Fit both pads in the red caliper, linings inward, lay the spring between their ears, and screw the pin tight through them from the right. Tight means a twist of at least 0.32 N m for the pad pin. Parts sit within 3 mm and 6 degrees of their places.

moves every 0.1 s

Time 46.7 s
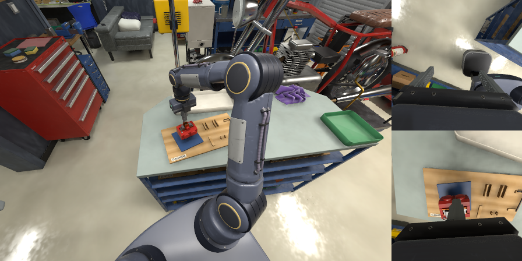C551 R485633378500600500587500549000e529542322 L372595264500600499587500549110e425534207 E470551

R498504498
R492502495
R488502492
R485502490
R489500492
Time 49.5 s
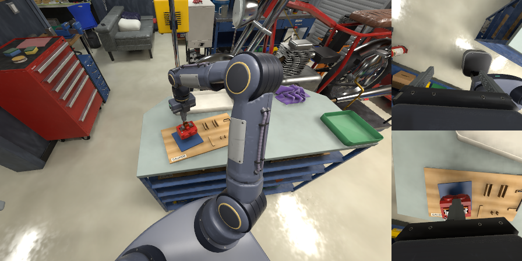C551 R485633378501600500587500549000e529542322 L372595264500600499587500549110e425534207 E470551

R506504502
R496504497
R492502494
R487501491500500501500
R485501491
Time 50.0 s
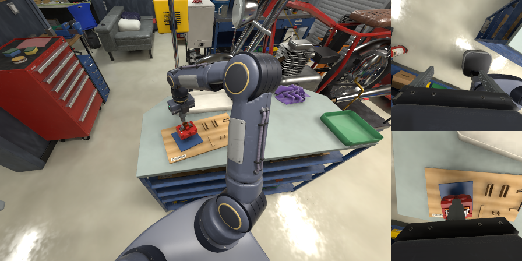C551 R482633377500600500587500549000e528542322 L372595264500600499587501549110e424534207 E470551

R491499494
R498496498
R509496504
R517498508
R514502506
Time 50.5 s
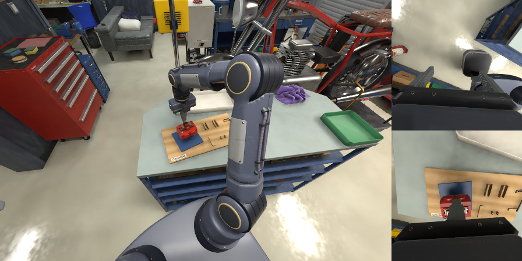C551 R485633378500600500587500549000e529542321 L372595264500600499587500549110e425534207 E470551

R505504502
R498504497
R494502495
R491501493
R490502492
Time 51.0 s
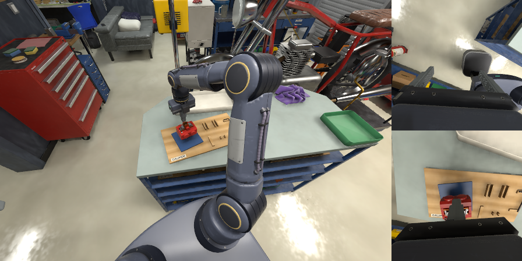C551 R483633377500600500587500549000e529542322 L372595264500600499587501549110e425534207 E470551

R493502494
hold
hold
R501495498500502500500
R504490499500506500520
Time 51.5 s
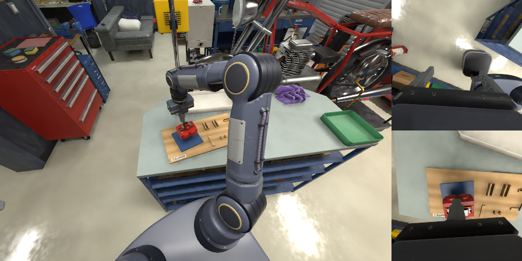C551 R483632376501600500588499547000e528542321 L372595264500600499587500549110e425534207 E470551

R515493501500517501500
R527500504500529501500
R538504506500541500500
R543505508500548500500
R547506508500552500500
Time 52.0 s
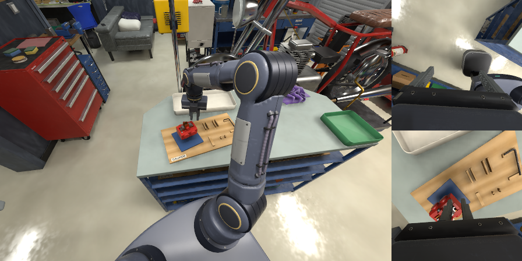C551 R500633380500600500598500481020e533540318 L372595264500600499587500549110e425534207 E470551

R547506508500551500500
R548506507500553500500
R547506506501553500500
R547506507501552500500
R547506508500552500500
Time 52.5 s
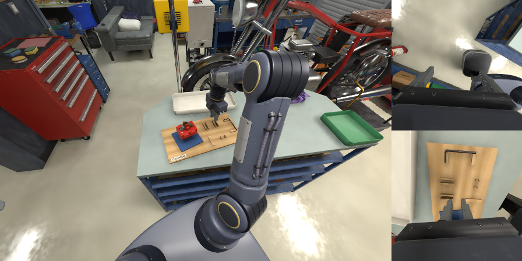C551 R526637384500600500539500408020e537539316 L372595264500600499587500549110e425534207 E470551

R547506508500552500500
R545506507500552500500
R546507507500553500500
R545507507500552500500
R535510505501546500500
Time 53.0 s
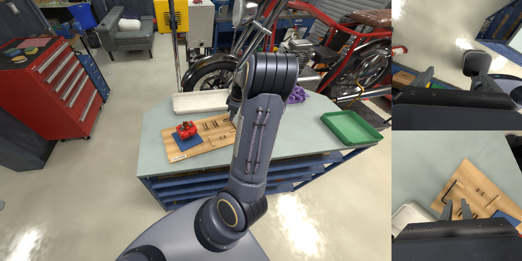C551 R550641388500600500447500415020e537542321 L372595264500600499587500549110e424534207 E470551

R524516503501541500500
R514522501500538500500
R507524500500535500500
R502521500500527499500
R501514499500518499500
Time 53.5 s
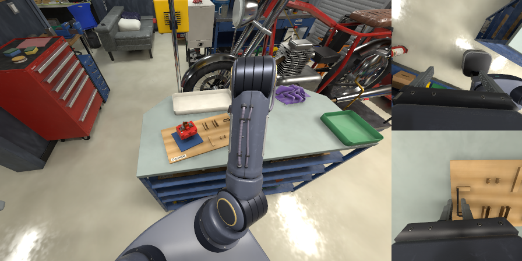C551 R555652388500600500408500462020e532547329 L372595264500600499587501549110e425534207 E470551

R500507499501510500500
hold
hold
hold
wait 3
R499499499
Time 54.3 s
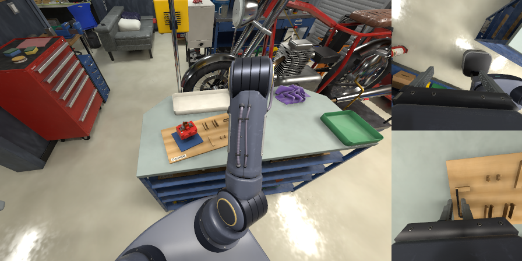C551 R555653388500600501406500467020e531548330 L372595264500600499587501549110e425534207 E470551

hold
hold
hold
R500507498
R500514498499499500500
R500516498
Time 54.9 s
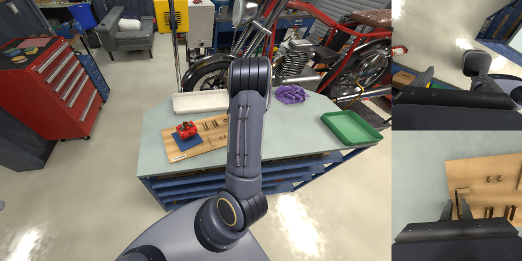C551 R555656388500600500406500466020e531549332 L372595264500600499587500549110e425534207 E470551

R500512499
R500507499
hold
hold
R500499499501500500480
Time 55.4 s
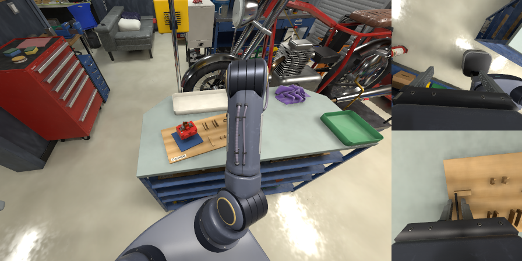C551 R555660388500600500406500466020e531551334 L372595264500600499587501549110e425534207 E470551

hold
R501499499500500500500
R501499500
hold
hold
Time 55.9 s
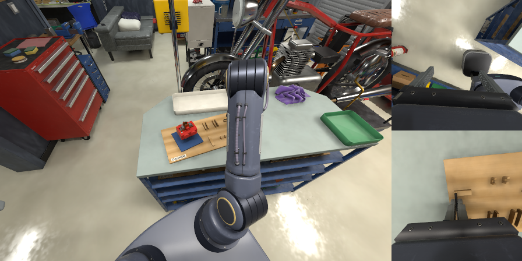C551 R555660388500600500406500466005e531551333 L372595264500600499587501549110e425534207 E470551

hold
hold
R499489499
R497479500500498501500
R487479502499491502500
R475486505498482504500
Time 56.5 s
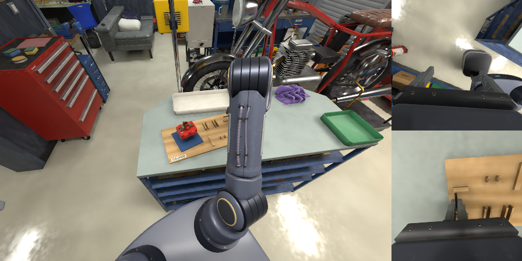C551 R552653389499600500408499461005e531548331 L372595264500600499587501549110e424534207 E470551

R460491509498472507500
R448491512498463509500
R442492513499460511500
R441492513500459513500
R442492513502459514500
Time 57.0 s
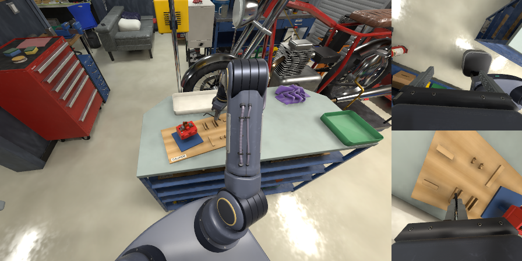C551 R526649395485598491452485414005e530551334 L372595264500600499587500549110e425534207 E470551

R441491514503459514500
R441491513504460514500
R442492512506462515500
R447492512507465515500
R455492511506470514500
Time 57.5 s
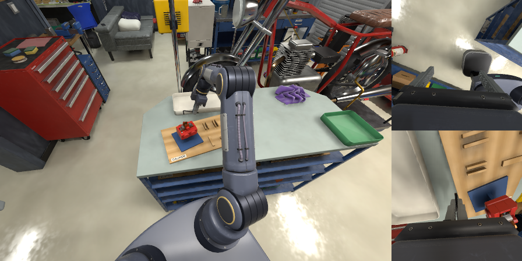C551 R495645403469594483525490404005e527560342 L372595264500600499587500549110e425534207 E470551

R466494508505478511500
R478496505504486507500
R490497502502493503500
R498499500501498501500
hold
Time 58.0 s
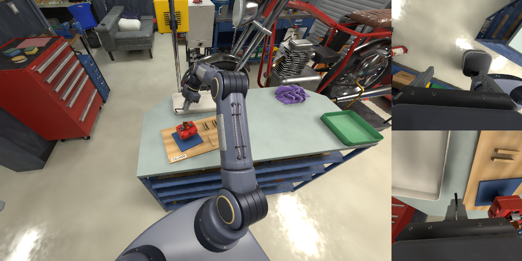C551 R484643406463591479549500413005e524565346 L372595264500600499587500549110e425534206 E470551

hold
R506494492504500493500
R511490485508500486500
R515485479512500480500
R518484478513500477500
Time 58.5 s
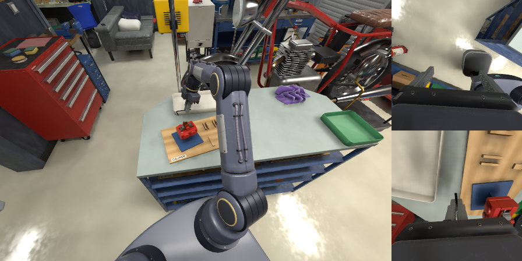C551 R488640401480597489548501413005e522555337 L372595263500600499587501549110e425534206 E470551

R517485479512500479500
R514489483509500485500
R511494486505500491500
R508498488
R505499492
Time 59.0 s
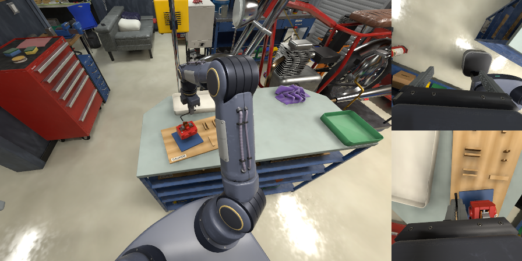C551 R494635393503600503549501413005e520544324 L372595264500600499587500549110e425534207 E470551

hold
hold
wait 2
R501500498
hold
R501500497500499499500
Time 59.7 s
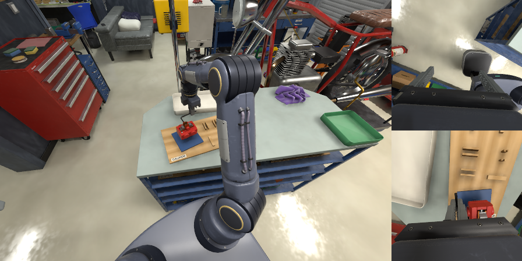C551 R495636391503600503549501413005e520544324 L372595264500600499587500549110e425534207 E470551

hold
R502499497500500500500
R503499497
R503499496
R502500496
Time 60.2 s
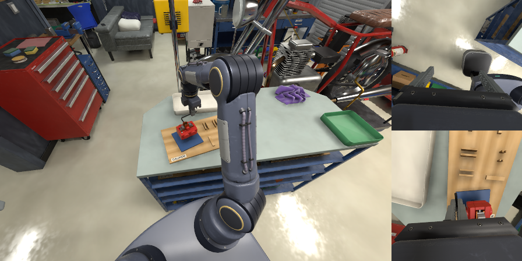C551 R495636390504600503549501413005e520543323 L372595264500600499587500549110e425534207 E470551

hold
hold
R501496498503500494500
R501492498506500488500
R500490498507499486500
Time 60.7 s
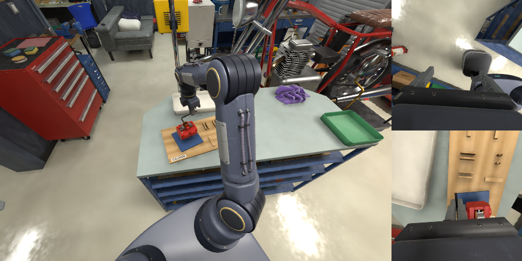C551 R496634390512599508549501413005e518542320 L372595264500600499587501549110e425534207 E470551

R499491498507499486500
R499491498507500487500
R499491498507500488500
R499492497506500488500
R499493497505500489500
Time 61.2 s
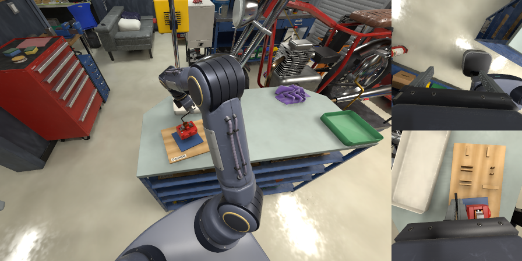C551 R495630390534592520549501413005e508542315 L372595264500600499587501549110e425534207 E470551

R499494497505500491500
R499494497504500492500
R499495498502500495500
R499497498
hold
hold
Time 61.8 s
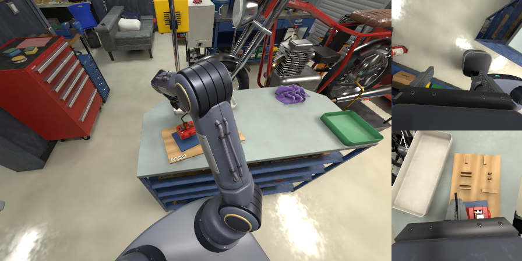C551 R494628389544586525549500413005e503543313 L372595264500600499587501549110e425534206 E470551

hold
R498495497503500495500
R497493497504500492500
R498494497503500494500
hold
